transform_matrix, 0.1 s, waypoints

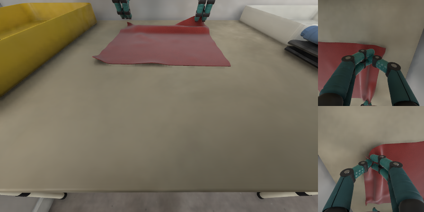R 627 -132 45, 0 0 -100, -100 9 0, 0, tips 0 -5 146, 12 6 147, -12 7 147. L 646 110 45, 0 0 -100, 100 -8 0, 0, tips 0 -1 143, 12 0 145, -12 -1 145. Base. Head 0 49. Camera 173 0 124, 66 0 -75, 0 -100 0
right matrix: -0.085 -0.996 0.000 0.627 -0.996 0.085 -0.004 -0.132 0.004 0.000 -1.000 0.045; gripper: 0.000; thumb: 0.000 -0.005 0.146; index: 0.012 0.006 0.147; middle: -0.012 0.007 0.147
left matrix: 0.083 0.997 -0.002 0.646 0.997 -0.083 -0.005 0.110 -0.005 -0.001 -1.000 0.045; gripper: 0.000; thumb: 0.000 -0.001 0.143; index: 0.012 0.000 0.145; middle: -0.012 -0.001 0.145
base: 0.000 0.000 0.000
head: 0.002 0.851

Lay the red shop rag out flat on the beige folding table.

right matrix: -0.086 -0.996 0.000 0.627 -0.996 0.086 -0.004 -0.132 0.004 0.000 -1.000 0.046; thumb: 0.000 0.012 0.137; index: 0.012 -0.006 0.141; middle: -0.012 -0.007 0.141
left matrix: 0.092 0.996 -0.010 0.648 0.996 -0.092 -0.005 0.107 -0.006 -0.010 -1.000 0.045; thumb: 0.000 0.012 0.145; index: 0.012 -0.012 0.147; middle: -0.012 -0.011 0.147
head: 0.003 0.839
